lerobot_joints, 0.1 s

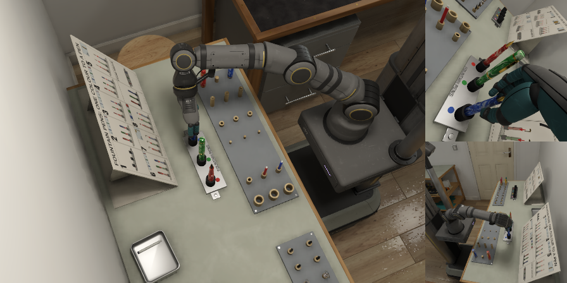R joints 30 49 21 39 21 94 -89, 562 -94 964, 0 0 -100, 26 97 0, 21, tips 13 22 105, 17 56 105, 3 56 105. Torso joints 432. Base. Camera 776 476 2148, -19 -39 -90, -92 38 3
{"j1.pos": 30.3, "j2.pos": 49.4, "j3.pos": 21.4, "j4.pos": 38.6, "j5.pos": 20.7, "j6.pos": 94.3, "j7.pos": -89.5, "grip.pos": 26, "thumb_x.pos": 12.9, "thumb_y.pos": 22.3, "thumb_z.pos": 104.8, "index_x.pos": 17.4, "index_y.pos": 56.3, "index_z.pos": 104.9, "middle_x.pos": 3.2, "middle_y.pos": 56.1, "middle_z.pos": 105.0, "t1.pos": 432.2, "forward.pos": 0.0, "left.pos": 0.0, "turn_left.pos": 0.0}

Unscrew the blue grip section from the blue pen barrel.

{"j1.pos": 34.0, "j2.pos": 34.5, "j3.pos": 19.2, "j4.pos": 62.8, "j5.pos": 25.0, "j6.pos": 73.5, "j7.pos": -77.2, "grip.pos": 26, "thumb_x.pos": 13.0, "thumb_y.pos": 22.4, "thumb_z.pos": 105.0, "index_x.pos": 17.4, "index_y.pos": 56.3, "index_z.pos": 104.8, "middle_x.pos": 3.3, "middle_y.pos": 56.5, "middle_z.pos": 105.0, "t1.pos": 432.2, "forward.pos": 0.0, "left.pos": 0.0, "turn_left.pos": 0.0}
